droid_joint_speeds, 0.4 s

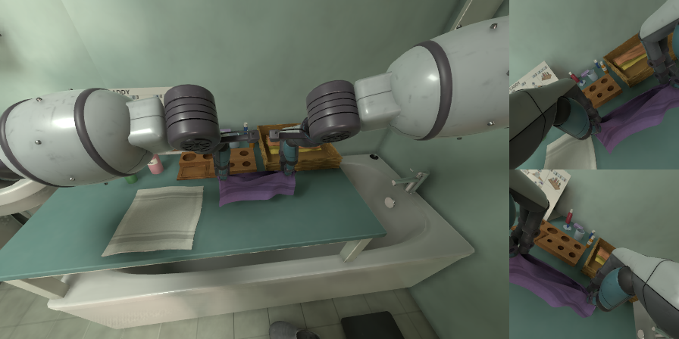R joints -25 130 55 132 59 -64 89, 644 -147 170, 2 0 -100, 100 1 2, 0, tips 22 43 154, 31 63 155, 5 64 154. L joints 116 41 -81 129 52 -94 84, 641 44 170, 1 0 -100, -100 -1 -1, 0, tips 22 -46 154, 30 -64 155, 6 -62 154. Torso joints 368. Base. Head -6 41. Camera 240 -8 526, 75 -7 -66, -10 -100 0

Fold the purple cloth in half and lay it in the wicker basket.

[0.08, -0.19, -0.05, -0.11, 0.10, 0.09, -0.31, 1.00, 0.000, 0.000, 0.000, 0.000, 0.000, 0.000, 0.000, 0.000, 0.000, 0.06, -0.22, -0.01, -0.20, 0.03, -0.03, 0.01, 1.00, 0.000, 0.000, 0.000, 0.000, 0.000, 0.000, 0.000, 0.000, 0.000, 0.001, 0.000, 0.000, 0.000, 0.00, 0.00]
